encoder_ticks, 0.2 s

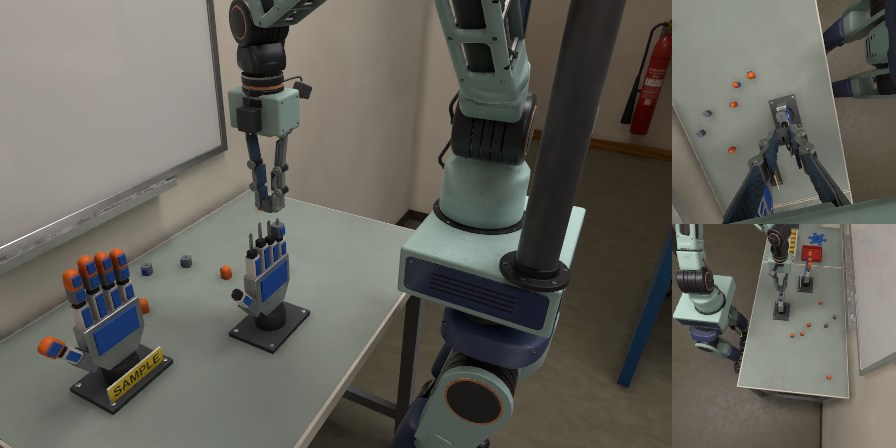R joints -94 41 -91 128 46 63 66, 354 129 266, 1 -1 -100, -100 -2 -1, 21. Torso joints 434. Base. Camera -124 759 644, 42 -77 -48, -87 -49 1
977,2510,1009,3500,2577,2762,2796,21,434,0,0,2048

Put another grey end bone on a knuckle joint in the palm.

978,2513,1025,3506,2592,2752,2798,0,434,0,0,2048
